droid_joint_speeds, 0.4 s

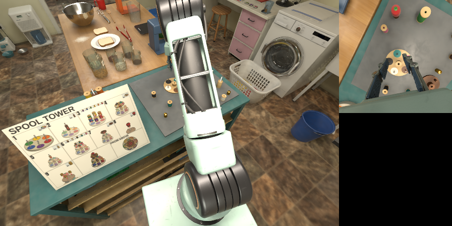R joints 2 50 -15 74 10 46 15, 677 -142 116, 18 -11 -98, -52 -85 0, 50. Torso joints 430. Base. Head -18 54. Camera -11 113 697, 56 -18 -81, -30 -95 0

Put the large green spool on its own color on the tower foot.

[0.42, 0.19, 0.11, -0.35, 0.01, -0.01, -0.44, 0.64, 0.000, 0.000, 0.000, 0.000, 0.00, 0.00]
